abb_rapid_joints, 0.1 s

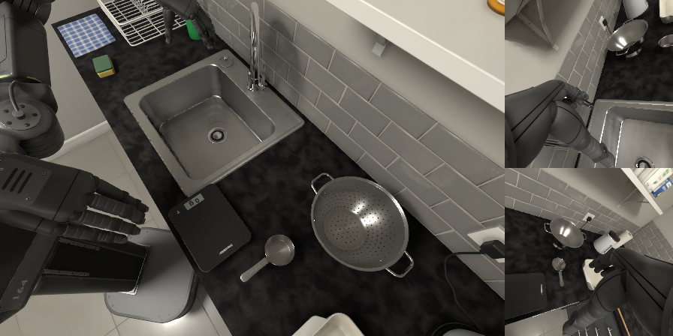R joints 154 11 -98 106 -64 81 -89, 341 67 1324, 0 0 -100, 100 0 0, 81, tips 13 -10 103, 18 89 104, 3 89 105, -11 90 102, -24 88 86. L joints 62 121 -37 112 114 -72 2, 324 488 1258, 0 0 -100, -100 0 0, 81, tips 13 10 103, 18 -89 104, 3 -90 105, -11 -90 102, -24 -88 86. Torso joints 780. Camera 544 4 1609, -7 45 -89, 99 14 -1
T_ROB_R: MoveAbsJ [154.5,10.6,-97.9,105.6,-64.4,80.8,-89.0], vmax, fine, tool0;
T_ROB_R: g_MoveTo 80.6;
T_ROB_R: Set_thumb [12.5,-10.3,103.3];
T_ROB_R: Set_index [17.8,89.0,104.3];
T_ROB_R: Set_middle [3.3,89.5,105.3];
T_ROB_R: Set_ring [-10.6,89.9,102.2];
T_ROB_R: Set_little [-23.7,87.8,85.8];
T_ROB_L: MoveAbsJ [61.9,121.3,-37.4,112.5,113.7,-72.1,2.1], vmax, fine, tool0;
T_ROB_L: g_MoveTo 80.6;
T_ROB_L: Set_thumb [12.6,10.3,103.3];
T_ROB_L: Set_index [17.8,-89.0,104.3];
T_ROB_L: Set_middle [3.3,-89.5,105.3];
T_ROB_L: Set_ring [-10.6,-90.1,102.1];
T_ROB_L: Set_little [-23.7,-87.9,85.8];
Set_torso [780.0];

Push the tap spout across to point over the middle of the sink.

T_ROB_R: MoveAbsJ [154.5,10.6,-97.9,105.4,-64.3,80.9,-89.1], vmax, fine, tool0;
T_ROB_L: MoveAbsJ [61.9,121.3,-37.4,112.4,113.7,-72.2,2.1], vmax, fine, tool0;
